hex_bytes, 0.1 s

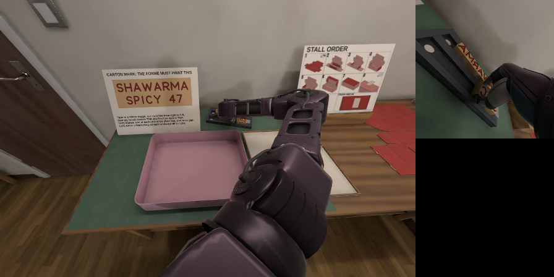R 136 486 569, 32 94 15, 21 -23 95, 13, tips 13 22 104, 13 56 105, 6 37 53, -8 34 48, -18 34 43. Base. Head -49 49. Camera 523, 0 75 66, 100 0 0

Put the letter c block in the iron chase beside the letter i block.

8037F980486D7F77DFFFF800800800800800800800800800800800800800800800800800800800800
